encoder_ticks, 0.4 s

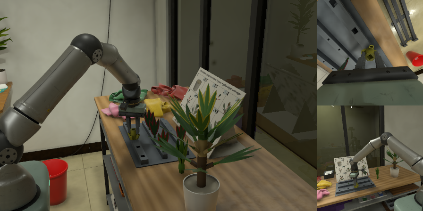R joints -25 48 23 85 -22 52 -5, 496 385 68, 0 0 -100, -86 50 0, 26. Torso joints 504. Base. Camera 230 -918 703, 26 89 -37, 96 -29 -2
1761,2590,2311,3013,1800,2639,1994,26,504,0,0,2048

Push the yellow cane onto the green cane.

1769,2560,2320,3010,1812,2672,1984,0,505,0,0,2048
